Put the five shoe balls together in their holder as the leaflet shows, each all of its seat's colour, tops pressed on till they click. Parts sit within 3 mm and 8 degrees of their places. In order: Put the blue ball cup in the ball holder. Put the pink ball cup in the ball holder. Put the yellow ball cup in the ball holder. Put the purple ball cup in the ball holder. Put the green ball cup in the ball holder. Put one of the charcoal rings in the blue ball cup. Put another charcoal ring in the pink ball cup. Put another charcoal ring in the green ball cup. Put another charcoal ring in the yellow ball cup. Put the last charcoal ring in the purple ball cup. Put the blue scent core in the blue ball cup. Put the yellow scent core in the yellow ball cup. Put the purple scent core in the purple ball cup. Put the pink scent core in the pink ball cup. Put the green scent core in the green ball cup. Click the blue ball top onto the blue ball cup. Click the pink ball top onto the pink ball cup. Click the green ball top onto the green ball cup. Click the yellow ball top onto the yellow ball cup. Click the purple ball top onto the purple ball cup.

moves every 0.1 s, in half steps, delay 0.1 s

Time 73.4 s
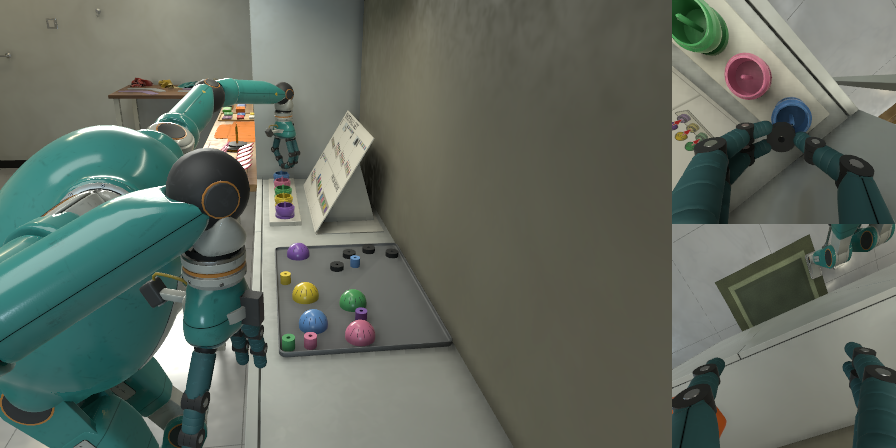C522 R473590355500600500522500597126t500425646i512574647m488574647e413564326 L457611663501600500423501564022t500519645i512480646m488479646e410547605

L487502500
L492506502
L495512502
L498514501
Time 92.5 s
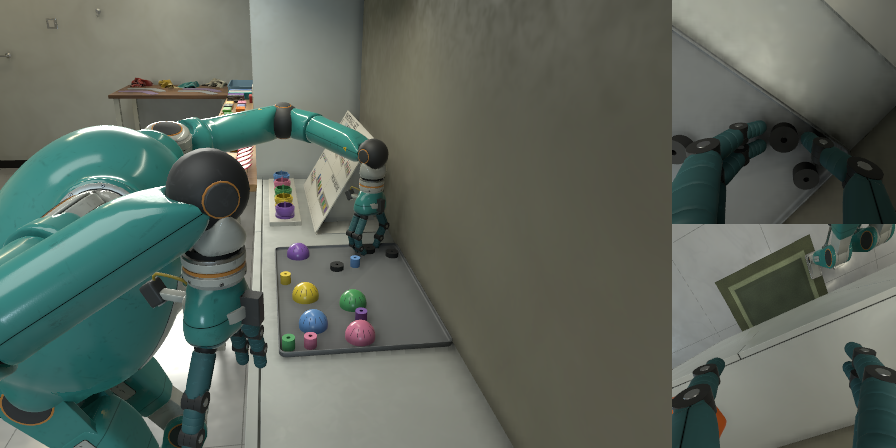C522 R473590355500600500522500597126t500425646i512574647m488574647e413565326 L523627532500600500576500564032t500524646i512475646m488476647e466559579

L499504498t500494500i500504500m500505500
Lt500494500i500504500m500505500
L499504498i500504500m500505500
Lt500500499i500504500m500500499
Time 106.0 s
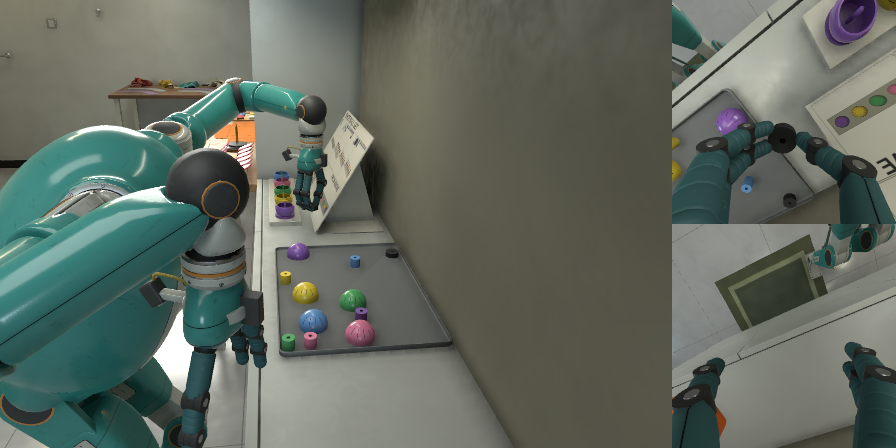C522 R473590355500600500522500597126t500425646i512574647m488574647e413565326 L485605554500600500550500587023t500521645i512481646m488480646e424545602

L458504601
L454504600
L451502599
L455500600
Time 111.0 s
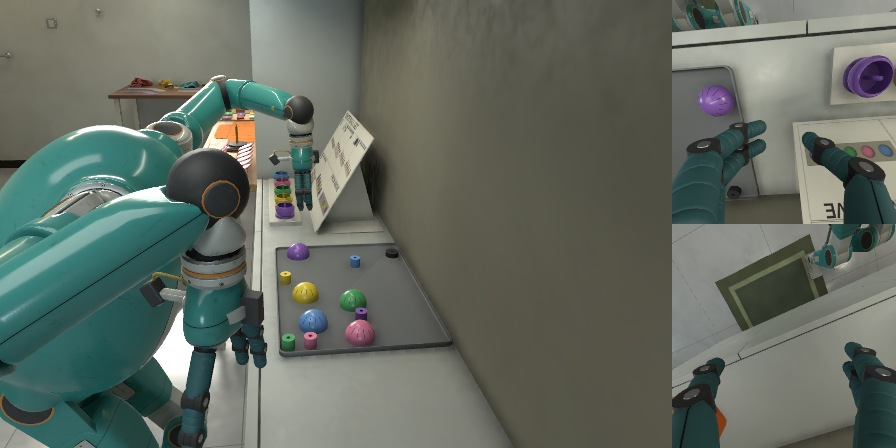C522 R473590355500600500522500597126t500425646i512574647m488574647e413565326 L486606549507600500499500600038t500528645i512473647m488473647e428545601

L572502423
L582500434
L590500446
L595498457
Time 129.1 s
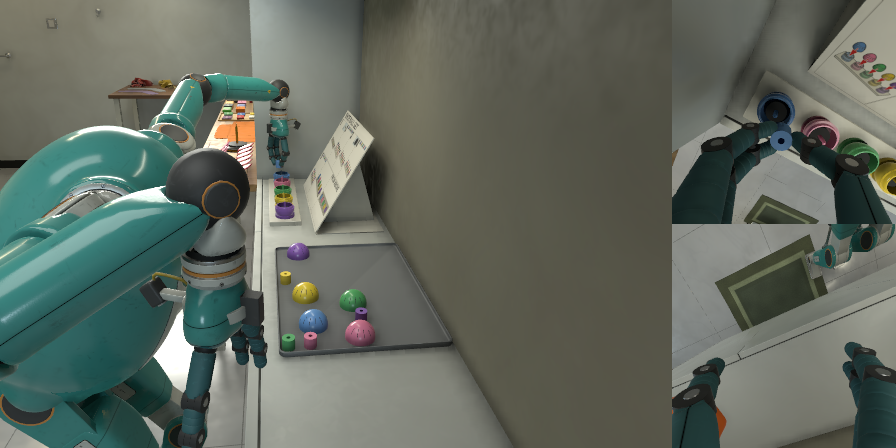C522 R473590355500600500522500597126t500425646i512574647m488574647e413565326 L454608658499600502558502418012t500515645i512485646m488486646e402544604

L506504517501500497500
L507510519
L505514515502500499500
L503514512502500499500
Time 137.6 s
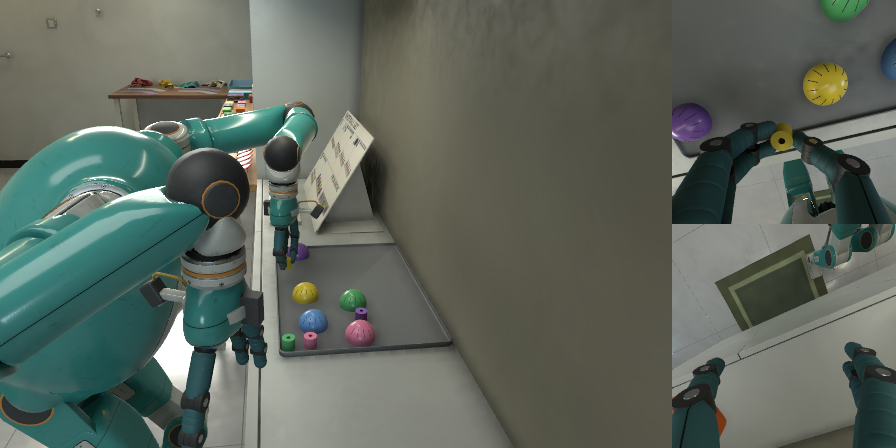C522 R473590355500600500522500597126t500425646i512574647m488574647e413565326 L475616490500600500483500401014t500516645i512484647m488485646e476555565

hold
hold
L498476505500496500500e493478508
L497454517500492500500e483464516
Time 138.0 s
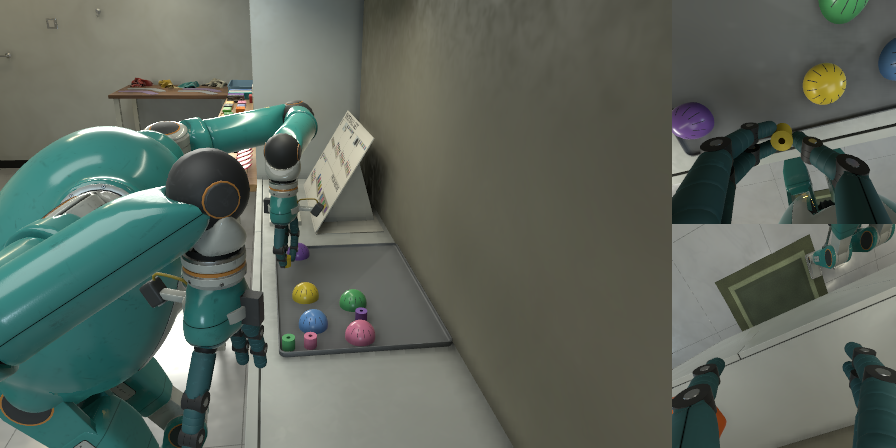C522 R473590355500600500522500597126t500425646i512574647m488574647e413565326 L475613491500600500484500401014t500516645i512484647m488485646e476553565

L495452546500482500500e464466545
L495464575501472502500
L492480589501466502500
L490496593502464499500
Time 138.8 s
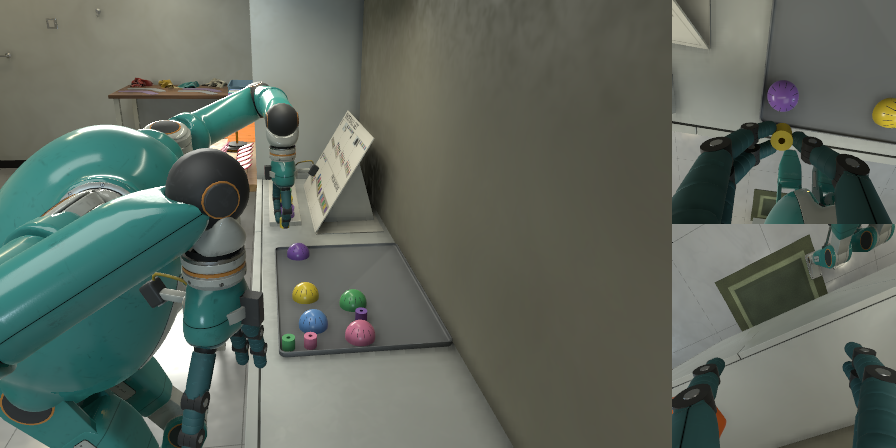C522 R473590355500600500522500597126t500425646i512574647m488574647e413565326 L471606526500600501532501405014t500516645i512484647m488485646e444547595

L490500593501464502500
L487502592500464500500
L490500593502464499500
L491498592503464501500i500507498m500504499
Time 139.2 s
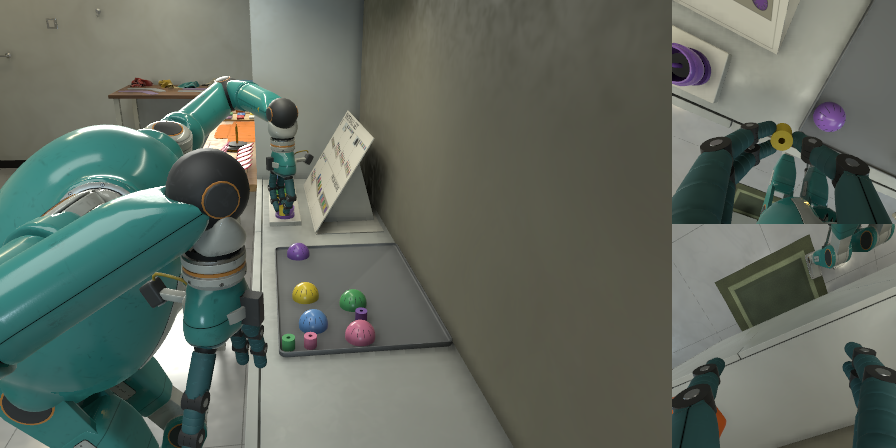C522 R473590355500600500522500597126t500425646i512574647m488574647e413565326 L469606547499600501557501418014t500516645i512484647m488485646e420545603

L494500593503464501500
L494502593503464501500t500493497i500508497
L489500595503464501500t500492497m500505498
L486500594503462501500e434492495
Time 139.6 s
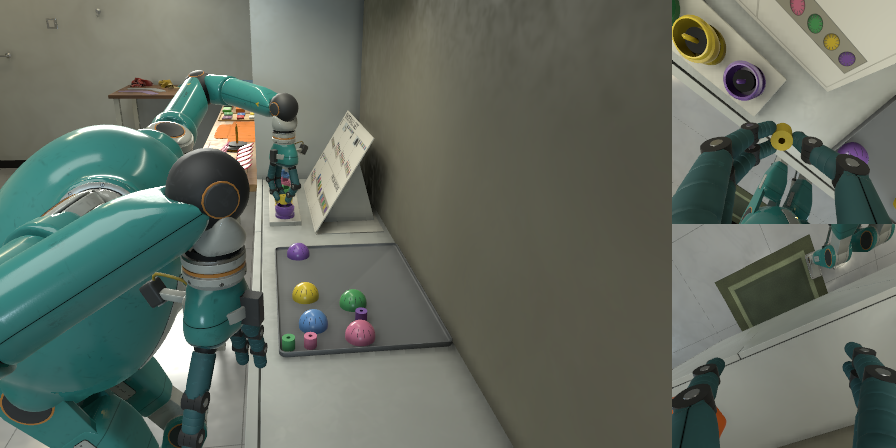C522 R473590355500600500522500597126t500425646i512574647m488574647e413565326 L467606568498600501577503437014t500515645i512484647m488486646e403541603

L487500592502462499500e447498494
L490502588500464500500i500508497
L491504586501466502500
L493508580503468501500
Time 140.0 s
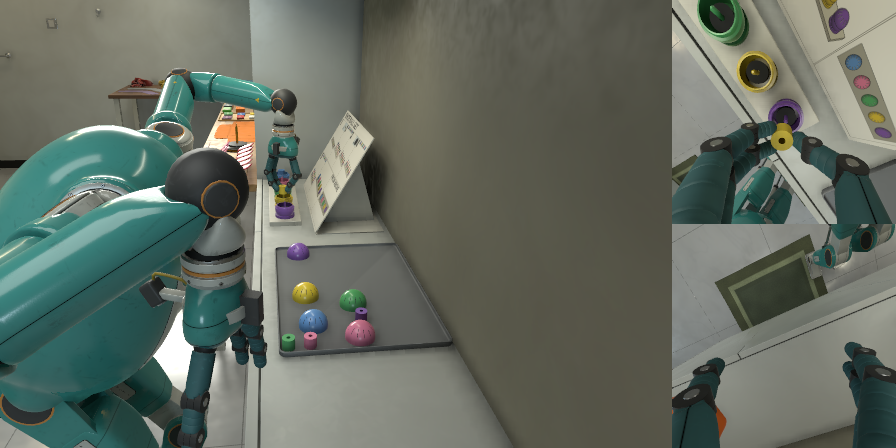C522 R473590355500600500522500597126t500425646i512574647m488574647e413565326 L464606588497600501592503461013t500516645i512484646m488486646e393540601

L497514565503474501500t500491497i500509497
L499518547503482501500
L500512524m500505499
L501504506500498500500
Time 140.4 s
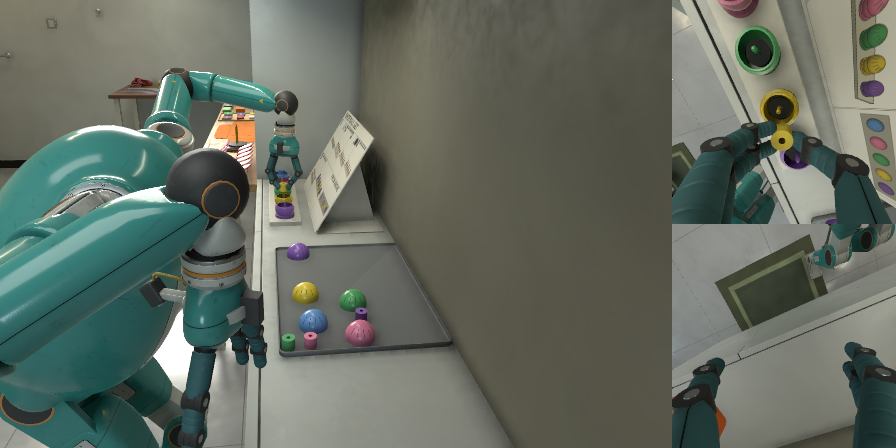C522 R473590355500600500522500597126t500425646i512574647m488574647e413565326 L464609599496600501597504474013t500515645i512484646m488486646e392540601

L500500500
hold
hold
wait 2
L499500507499500498500
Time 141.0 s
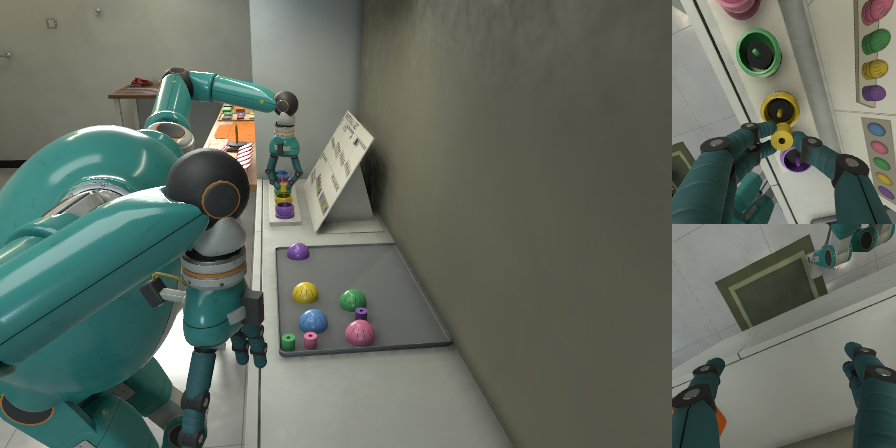C522 R473590355500600500522500597126t500425646i512574647m488574647e413565326 L464609599496600501597504474013t500515645i512484646m488486646e392540601

L497500517
L496502520499500498500
L498506519501500497500
L497510512
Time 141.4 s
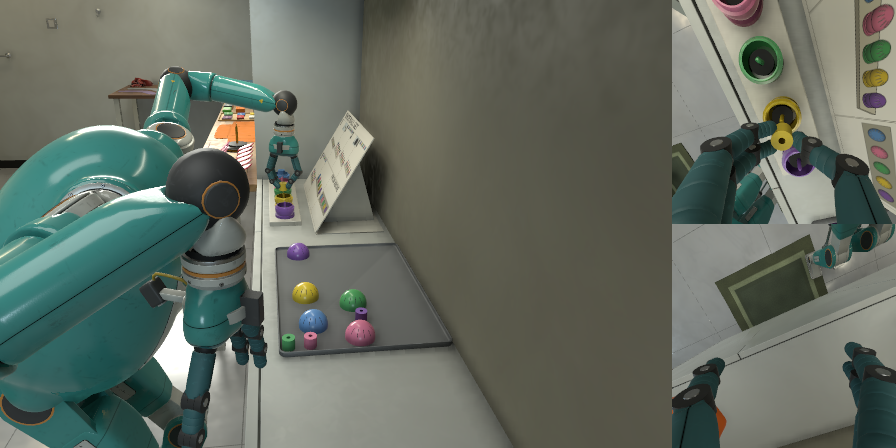C522 R473590355500600500522500597126t500425646i512574647m488574647e413565326 L463610602498600501597502474013t500515645i512484646m488486646e391539601

L498512505499500498500
L501512502
L500514500
L500516500
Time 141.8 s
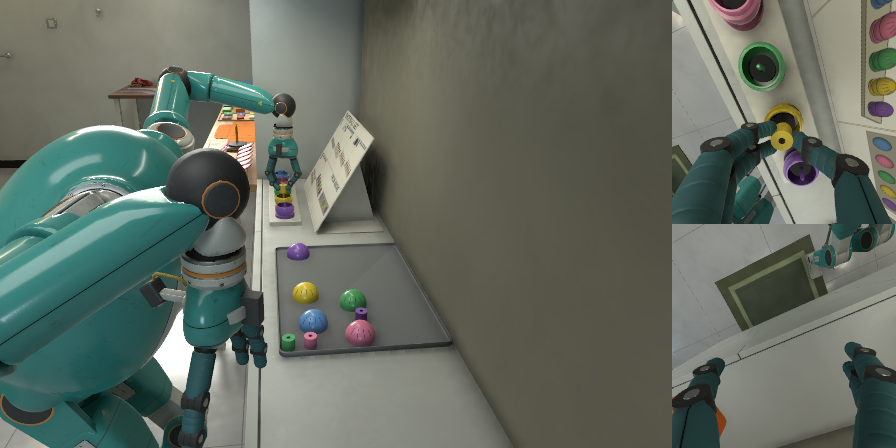C522 R473590355500600500522500597126t500425646i512574647m488574647e413565326 L463612603499600500597501474013t500515645i512484646m488486646e391539601

L500516500
L499514498
L499512498
hold
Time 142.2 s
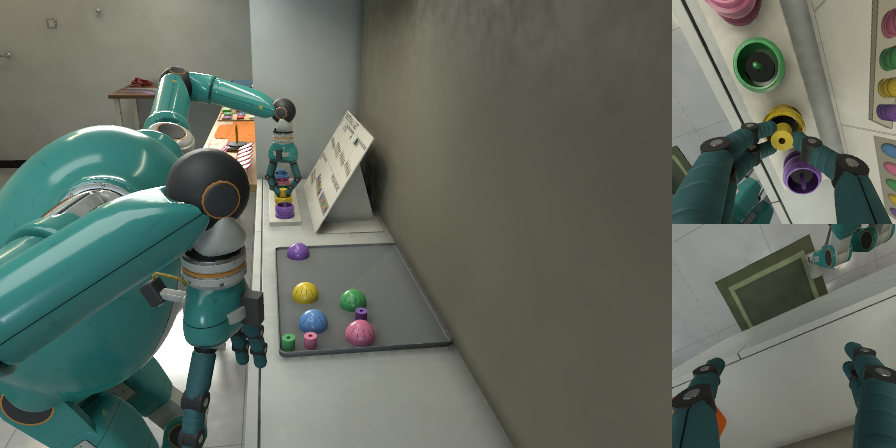C522 R473590355500600500522500597126t500425646i512574647m488574647e413565326 L463616603499600500597501474013t500515645i512484646m488486646e391539601

hold
hold
L500498500t500496499i500505499m500503499
L500496500t500501500i500501500m500501500
Lt500501500i500499500m500498500
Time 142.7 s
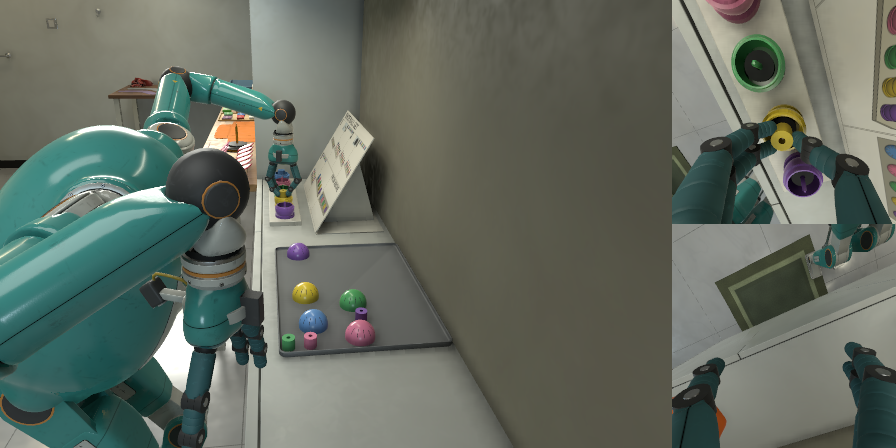C522 R473590355500600500522500597126t500425646i512574647m488574647e413565326 L463616603499600500597501474014t500516646i512484647m488486646e391539601

L500496500t500502500i500497500m500497500
L500488500t500503500i500496500m500495500
L501478497t500507499i500492499m500493500
L504464480i500495499m500494500
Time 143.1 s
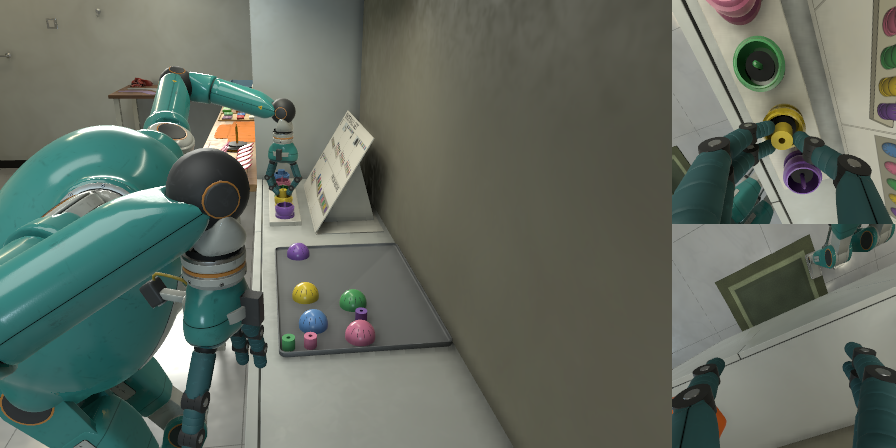C522 R473590355500600500522500597126t500425646i512574647m488574647e413565326 L463614603499600501597501474020t500519646i512481647m488482646e391539601

L512454459i500497500m500495500
L525468434t500502500
L533488413
L537494399
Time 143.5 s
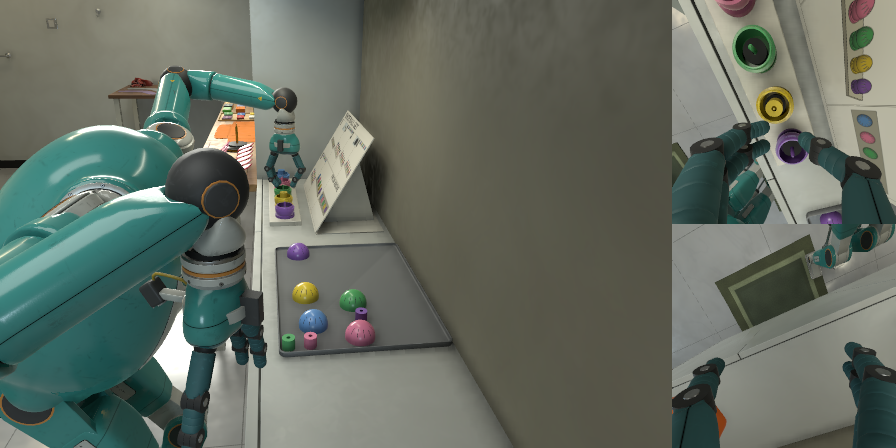C522 R473590355500600500522500597126t500425646i512574647m488574647e413565326 L467606592499600501597501474031t500524645i512476647m488477646e395540602

L539494394
L538496395
L537498397
L537500399e592514495
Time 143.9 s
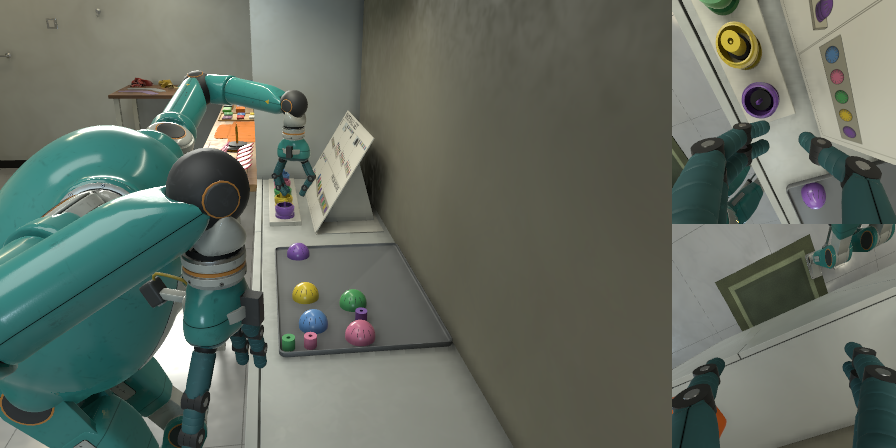C522 R473590355500600500522500597126t500425646i512574647m488574647e413565326 L475605569499600501597501474031t500525645i512477647m488477646e413544603

L539504398e598512488
L538502401
L535502403
L536502400
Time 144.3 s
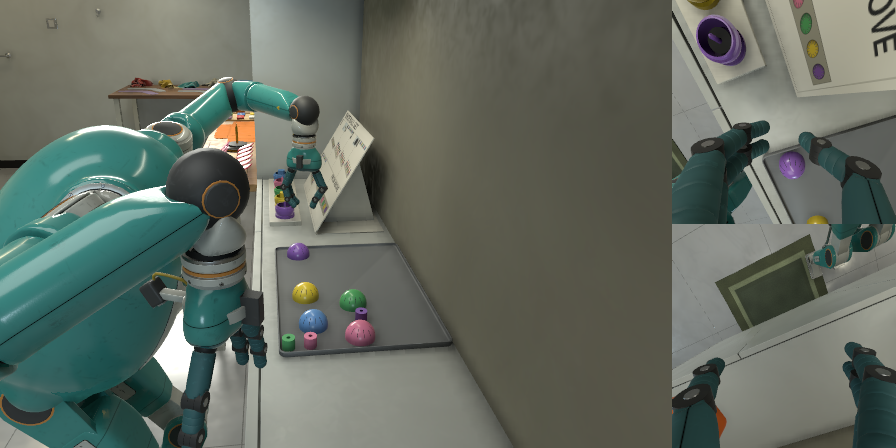C522 R473590355500600500522500597126t500425646i512574647m488574647e413565326 L484606546499600501597502474031t500525645i512477647m488477646e436547599

L534504396
L533502395e595506443
L534498396499500498500
L534500396
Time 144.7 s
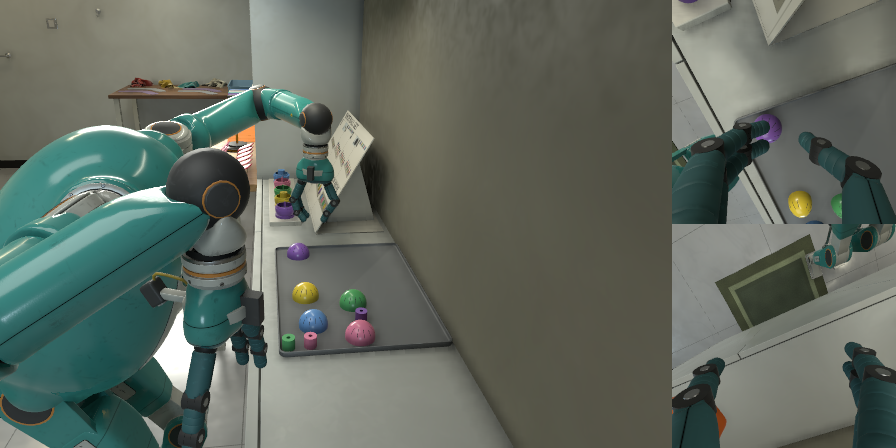C522 R473590355500600500522500597126t500425646i512574647m488574647e413565326 L491606523499600501597502474031t500525645i512477647m488477646e458549586

L537502397
L538500401497500499500
L537498404
L536500402e552494412
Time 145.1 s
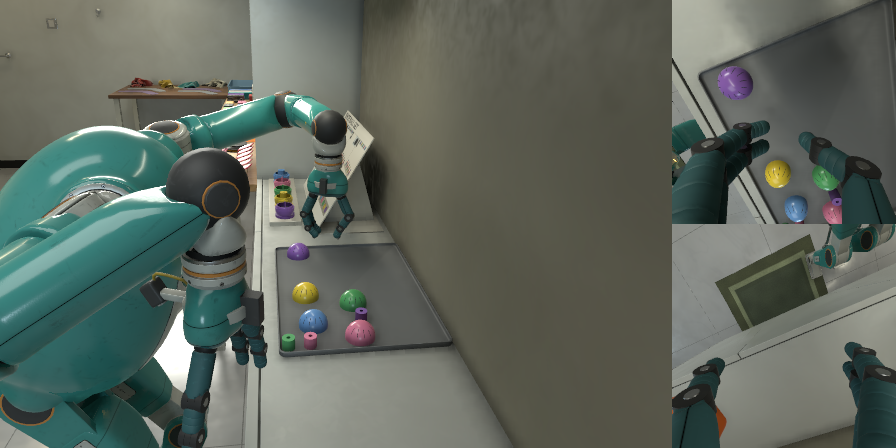C522 R473590355500600500522500597126t500425646i512574647m488574647e413565326 L499606501499600500597501474031t500525645i512477647m488476646e474551568

L535502398e547494406
L537500397
L537500397499500498500
L537498397
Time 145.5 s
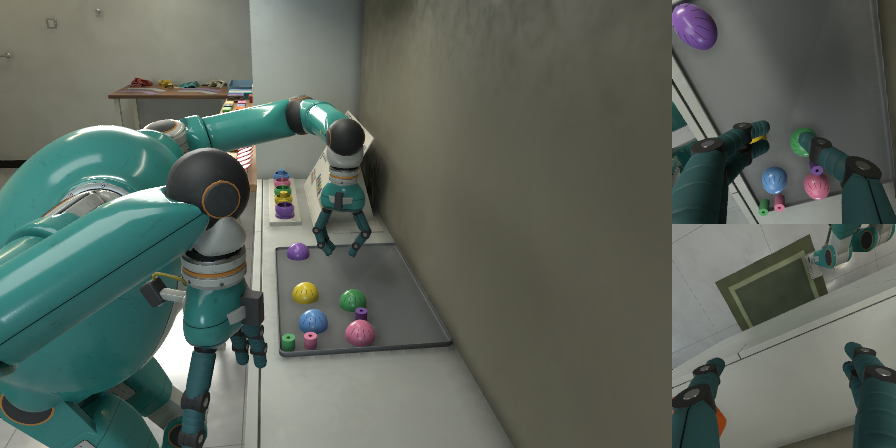C522 R473590355500600500522500597126t500425646i512574647m488574647e413565326 L508606478499600500597501475031t500525645i512477647m488476646e483550545

L536502400
L530522412
L523544430
L514550458
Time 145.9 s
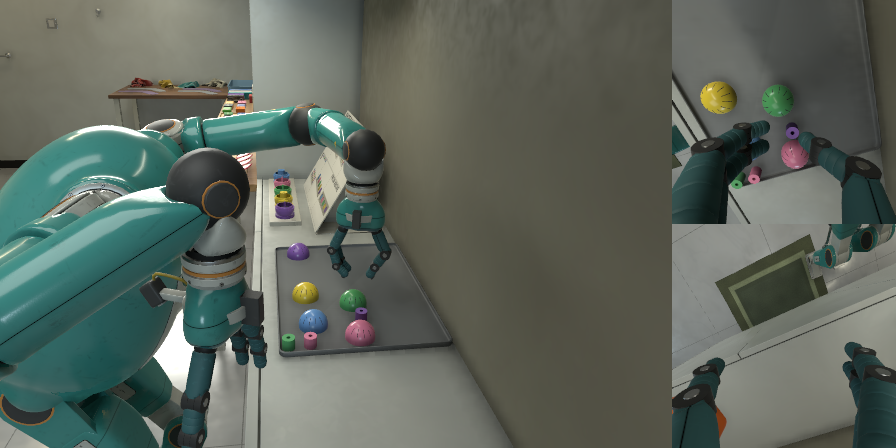C522 R473590355500600500522500597126t500425646i512574647m488574647e413565326 L514609457499600500597501475031t500525645i512477647m488476646e486554524

L505542482
L500524496
L500508500
hold
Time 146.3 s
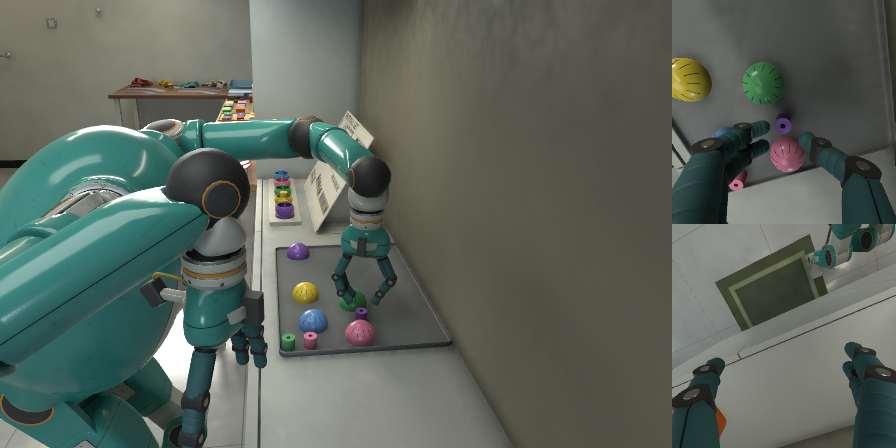C522 R473590355500600500522500597126t500425646i512574647m488574647e413565326 L516617453500600500597500474031t500525645i512477647m488476646e487557522

hold
hold
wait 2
L501520502
L501538502
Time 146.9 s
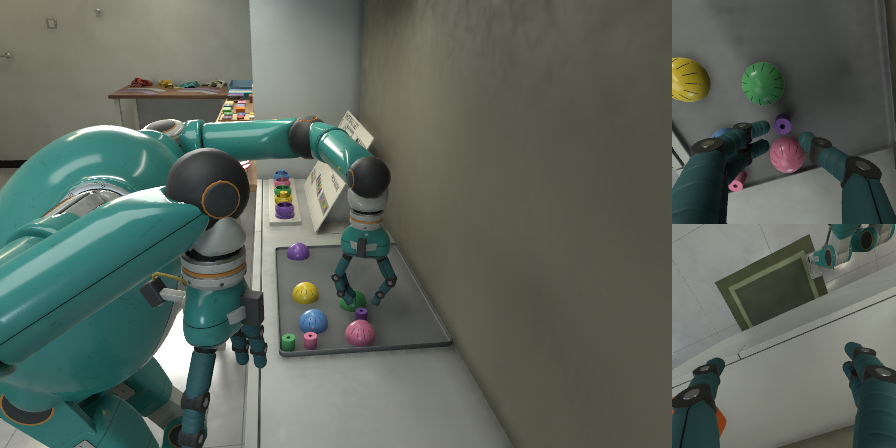C522 R473590355500600500522500597126t500425646i512574647m488574647e413565326 L516618454500600500597500475031t500525645i512477647m488476646e487558523

L498538501
L500526500
L500514500
L500504500
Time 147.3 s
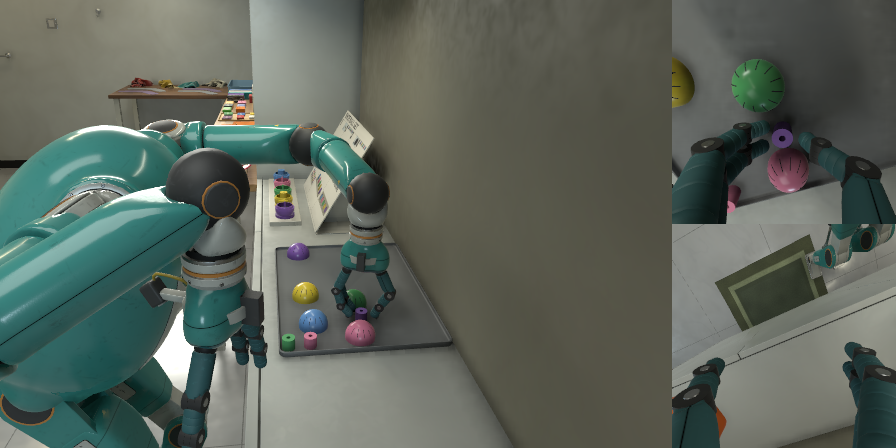C522 R473590355500600500522500597126t500425646i512574647m488574647e413565326 L516625454500600500597500474031t500525645i512477647m488476646e487561523

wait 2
L500502500t500496500i500505500m500505500
L501504502
L503504501t500496500i500505500
Lt500496500i500505500m500505500
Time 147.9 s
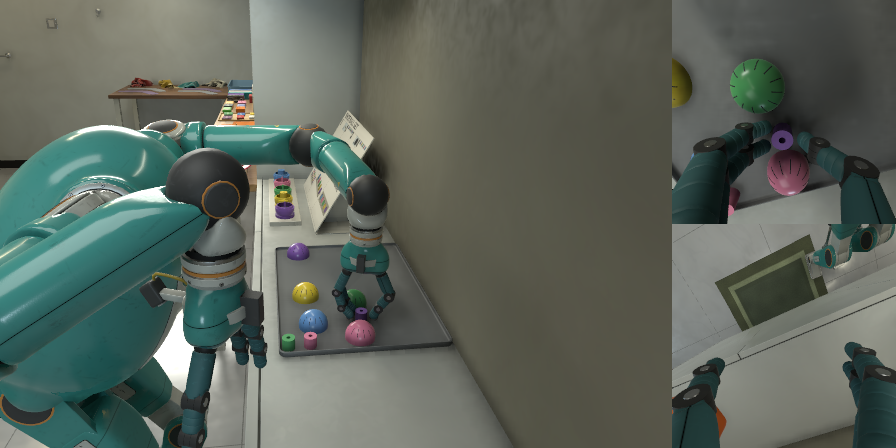C522 R473590355500600500522500597126t500425646i512574647m488574647e413565326 L516625454500600500597500474024t500522645i512480647m488480646e487562523

Lt500496500i500505500m500505500
Lt500496500i500505500
L499502498t500496500i500505500m500505500
Lt500501500i500505500m500505500
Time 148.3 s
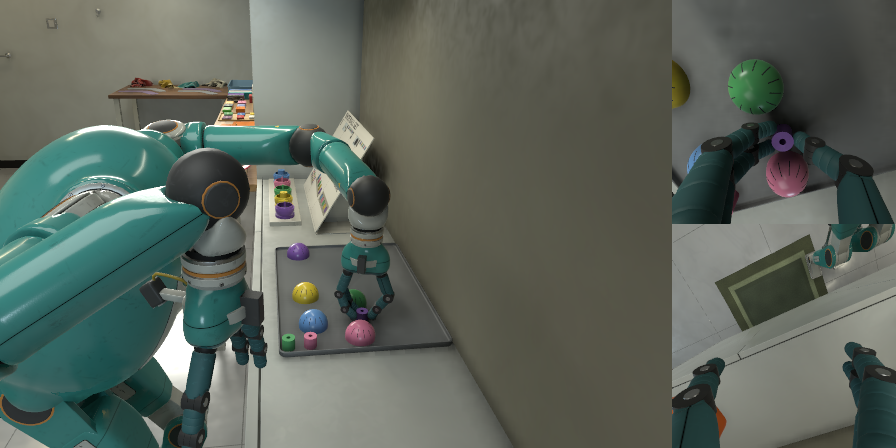C522 R473590355500600500522500597126t500425646i512574647m488574647e413565326 L516625454500600500597500474016t500518645i512485647m488485647e487562523

Lt500498499i500502499m500501499
L501496502t500494498i500504498m500503498
L501482502t500489496i500505497m500505497
L501464502i500506497m500506498
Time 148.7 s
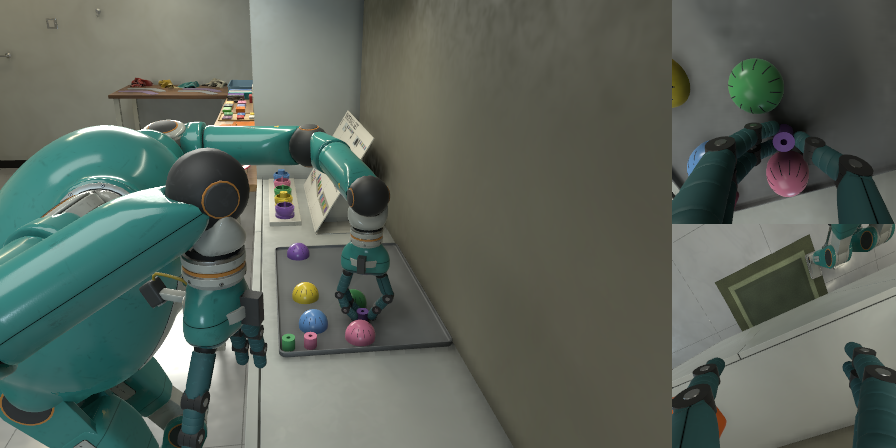C522 R473590355500600500522500597126t500425646i512574647m488574647e413565326 L516625454500600500597500474014t500517645i512487647m488486646e487561523

L503452501m500507498
L504450498
L504468498
Lm500508497
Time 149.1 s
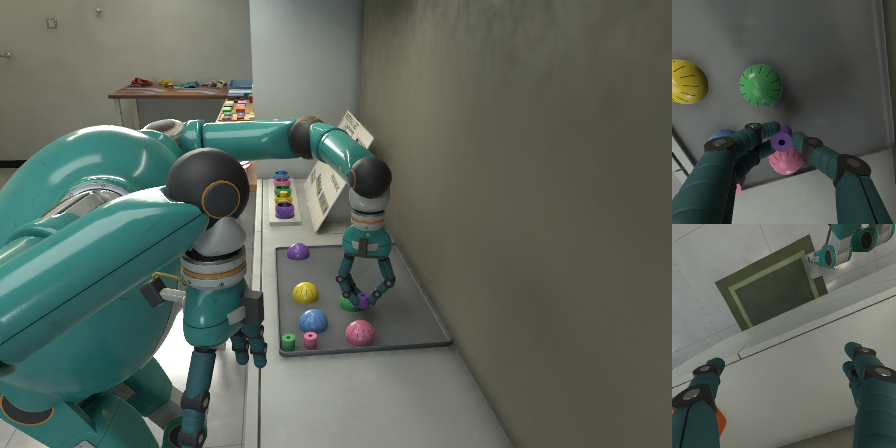C522 R473590355500600500522500597126t500425646i512574647m488574647e413565326 L517615454500600500597500474011t500515645i512488646m488486646e486556522

hold
hold
L497478508
L491458519
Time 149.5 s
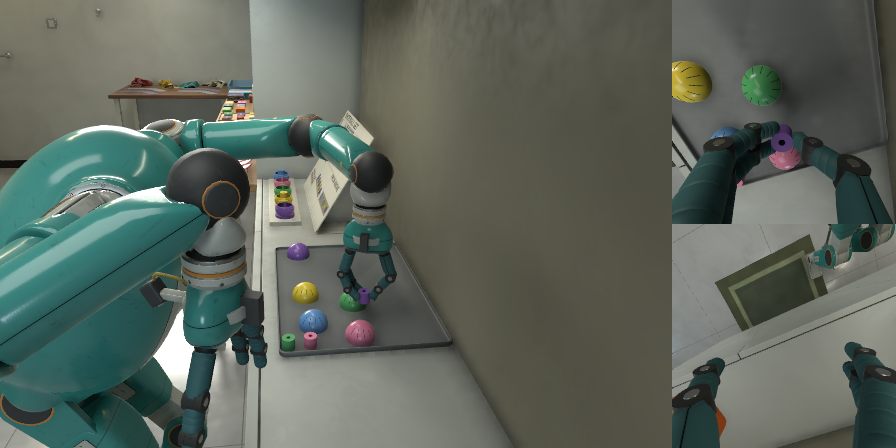C522 R473590355500600500522500597126t500425646i512574647m488574647e413565326 L517614454500600500597500474012t500515645i512487646m488486646e486555523

L480458547
L471472575
L462486590
L457496594499500503500
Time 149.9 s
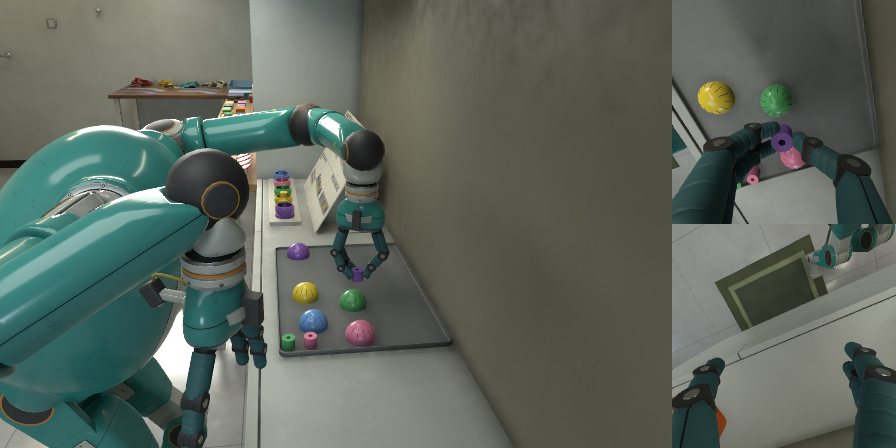C522 R473590355500600500522500597126t500425646i512574647m488574647e413565326 L512606467500600500597499475012t500515645i512487646m488486646e485551539

L461496597
L464496600
L461496602
L457498599e448490594
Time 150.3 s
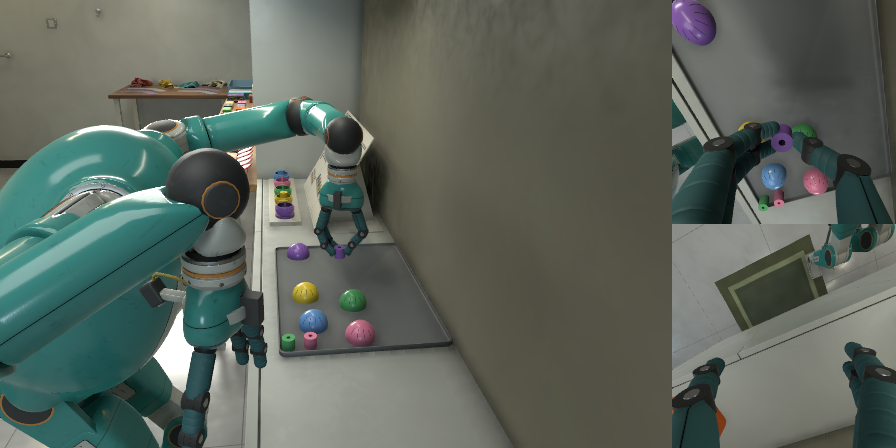C522 R473590355500600500522500597126t500425646i512574647m488574647e413565326 L503605488500600499597500475012t500515645i512487646m488486646e477551562

L456498595
L454500596499500503500
L455500600
L461500602
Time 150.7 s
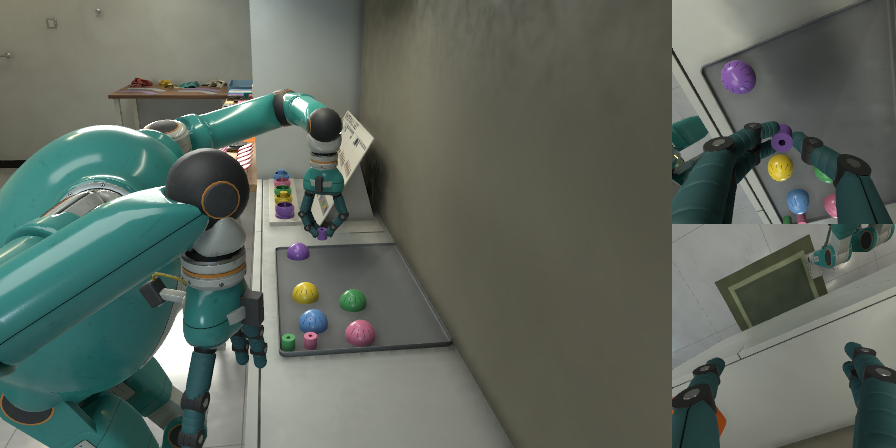C522 R473590355500600500522500597126t500425646i512574647m488574647e413565326 L493605510499600498597500475012t500515645i512487646m488486646e462550582

L464500604502500504500
L463500603
L461502602
L459502602
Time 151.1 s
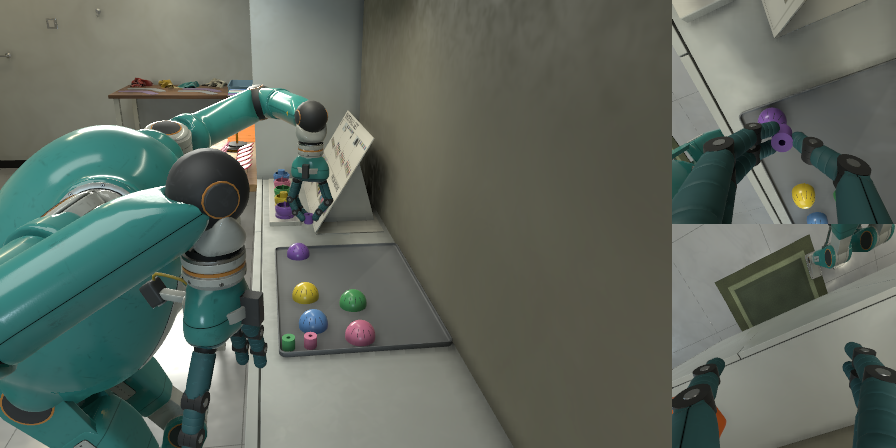C522 R473590355500600500522500597126t500425646i512574647m488574647e413565326 L484605533498600498597501474012t500515645i512487646m488486646e440549597

L460502600
L461504597499500503500
L464502598
L464500600
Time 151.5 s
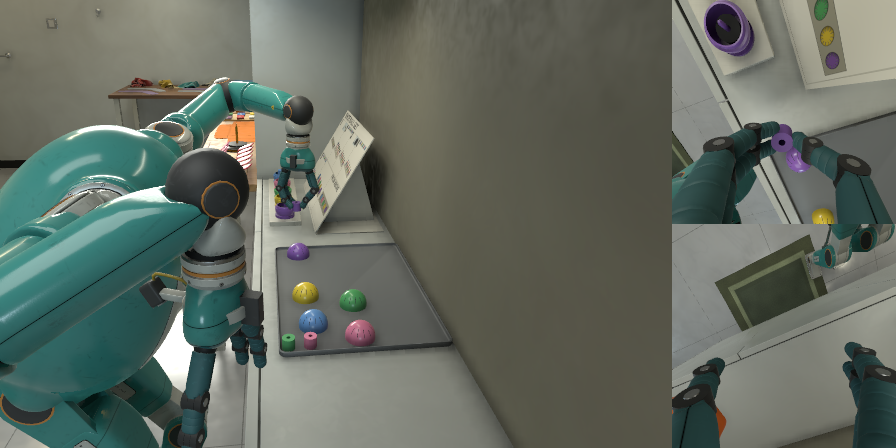C522 R473590355500600500522500597126t500425646i512574647m488574647e413565326 L475606555497600498597502474012t500515645i512487646m488486646e415545603

L466504593
L470508584
L475514566e449494495
L482516543
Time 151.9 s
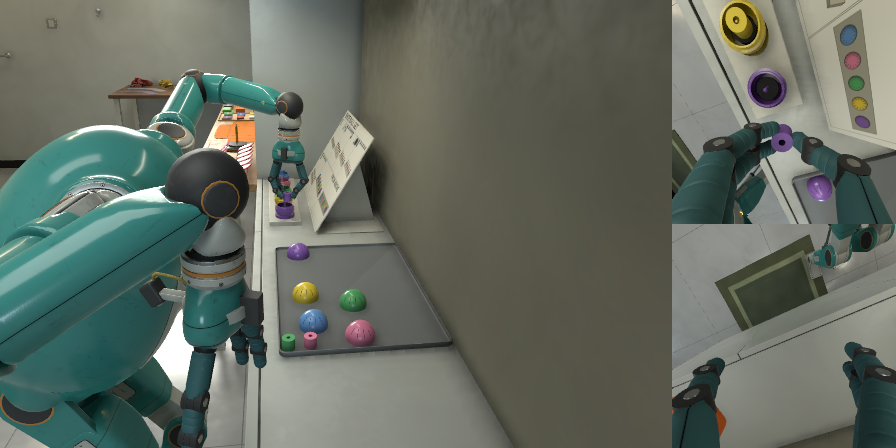C522 R473590355500600500522500597126t500425646i512574647m488574647e413565326 L468607575497600498597502475012t500515645i512487646m488486646e399541602

L490510522500500500500
hold
hold
hold
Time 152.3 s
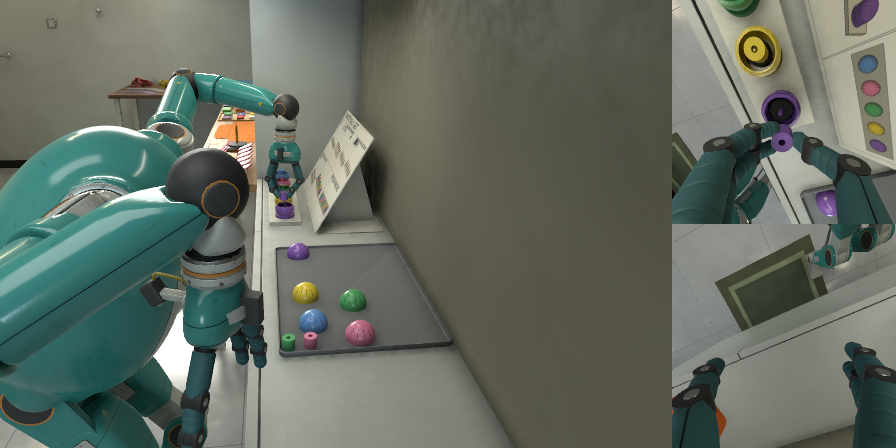C522 R473590355500600500522500597126t500425646i512574647m488574647e413565326 L466609579497600497597502474012t500515645i512487646m488486646e397541602

hold
Li500505499m500508497
hold
hold
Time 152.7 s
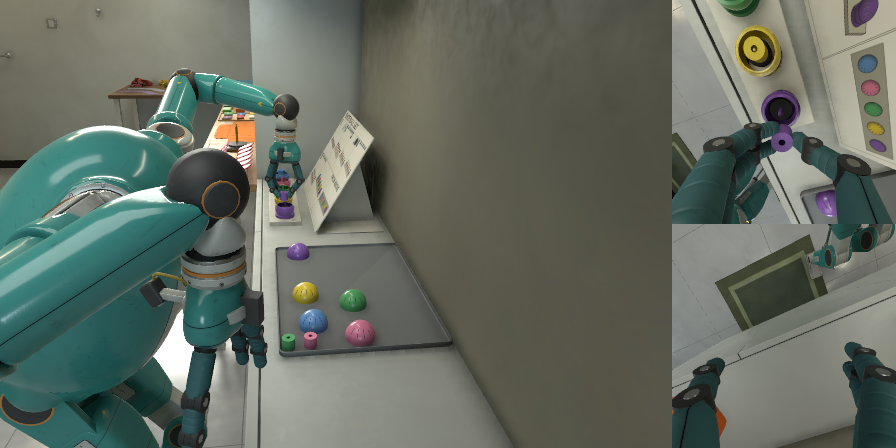C522 R473590355500600500522500597126t500425646i512574647m488574647e413565326 L466609579497600498597502474012t500515645i512487646m488486646e397541602

L500500509
L501502517
L500506520
L499510518
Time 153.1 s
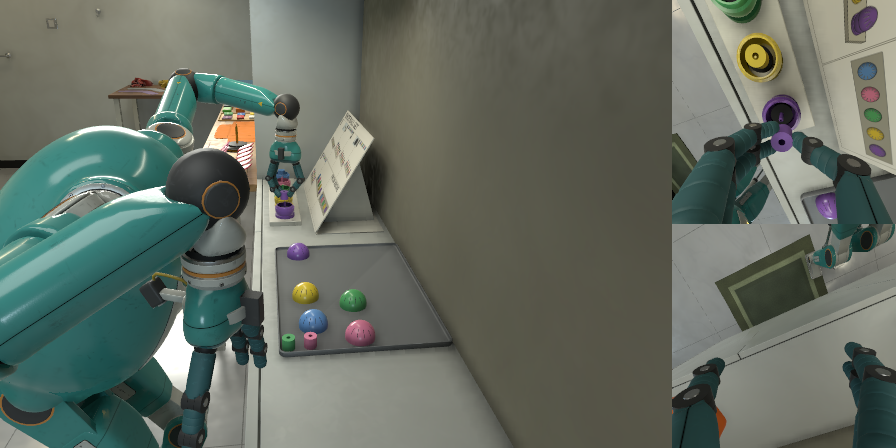C522 R473590355500600500522500597126t500425646i512574647m488574647e413565326 L466609582497600497597502474012t500515645i512487646m488486646e396541602

L500512513
L499512507
L499512503
L500512500
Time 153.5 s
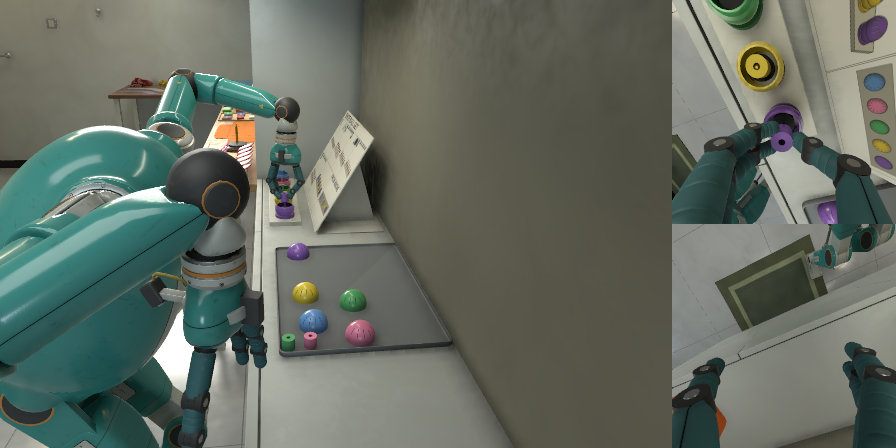C522 R473590355500600500522500597126t500425646i512574647m488574647e413565326 L466612584497600497597502474012t500515645i512487646m488486646e396541602

L499514498
L499516498
L499514498
L499512498
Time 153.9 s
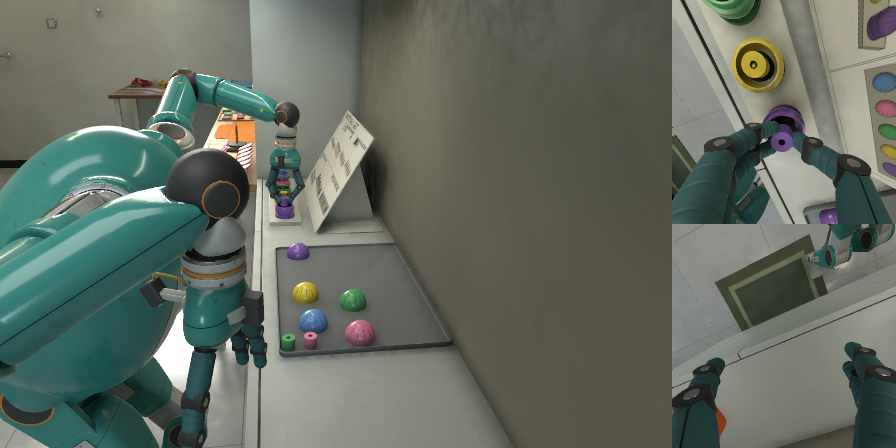C522 R473590355500600500522500597126t500425646i512574647m488574647e413565326 L466615584497600498597502474012t500515645i512487646m488486646e397541602

hold
L500502500
hold
hold
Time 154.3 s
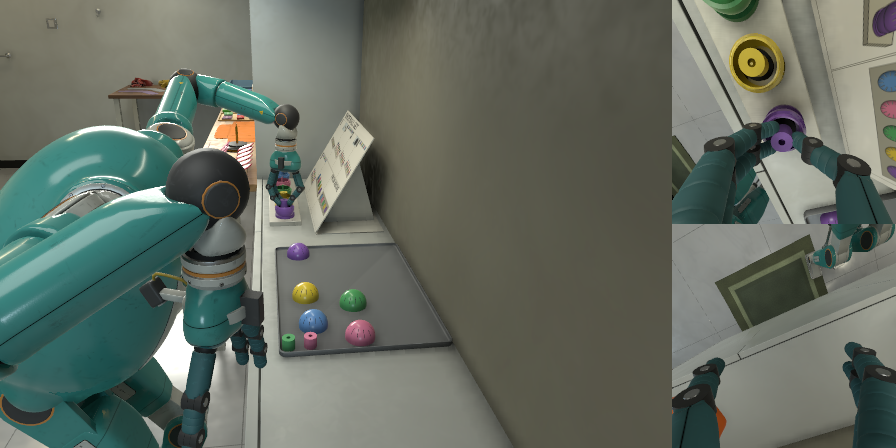C522 R473590355500600500522500597126t500425646i512574647m488574647e413565326 L466616584497600498597502474012t500515645i512487646m488486646e397541602

Lt500496499i500503499m500504498
L500498500t500501500i500501500m500501500
L500496500t500502500i500498500m500498500
L501494502t500502500i500497500m500497500
L501486502t500503500i500495500m500496500
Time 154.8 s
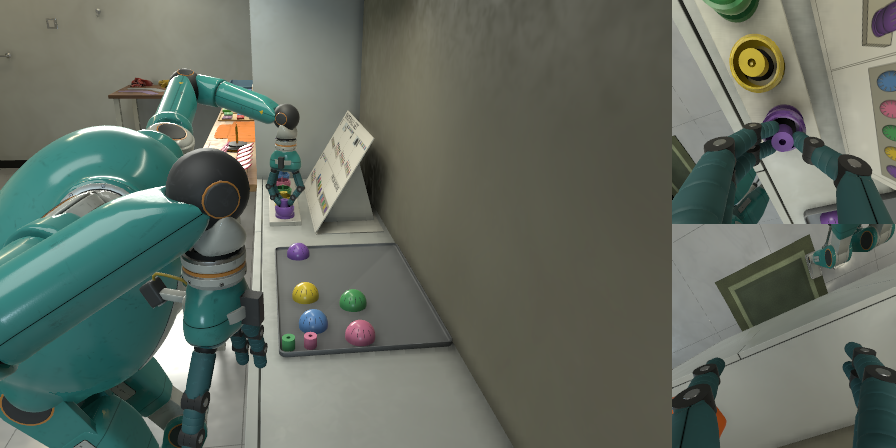C522 R473590355500600500522500597126t500425646i512574647m488574647e413565326 L466616584497600498597502474015t500518645i512486647m488485646e397541602

L502476499t500507500i500491500m500493500
L503464483500508500500t500506500
L506456460500516500500m500495500
L512468435499526498500
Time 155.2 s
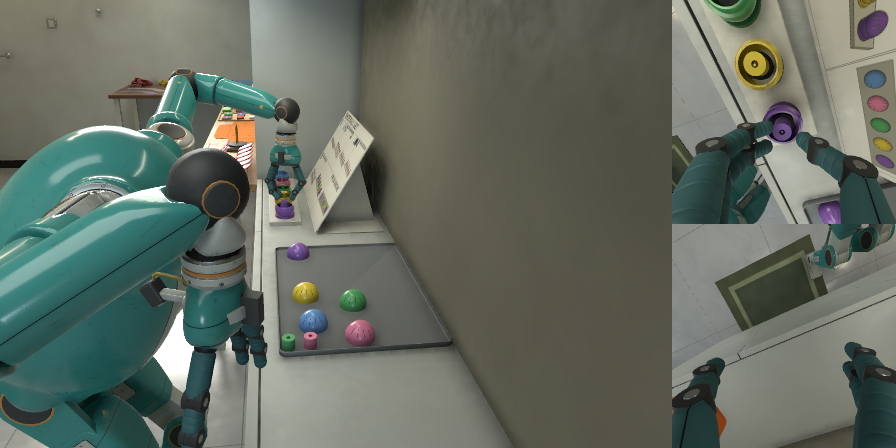C522 R473590355500600500522500597126t500425646i512574647m488574647e413565326 L467609581497600498595502470028t500524645i512478647m488478646e397541602

L517484417499534498500
L518492415499536498500
L514496416499536498500
L511496414499536498500
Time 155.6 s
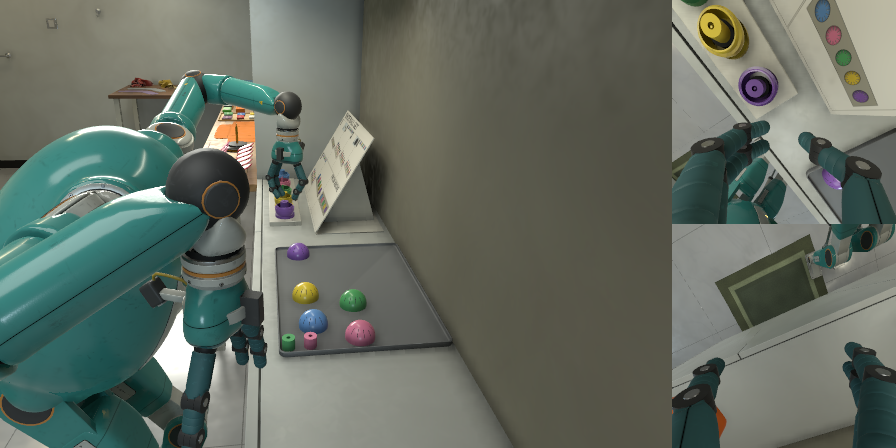C522 R473590355500600500522500597126t500425646i512574647m488574647e413565326 L470606564498600498585501447031t500524645i512477647m488477646e409543603

L509498410499536498500
L511500409497538499500e582512491
L515502412497538499500e588508482
L515502412499536498500
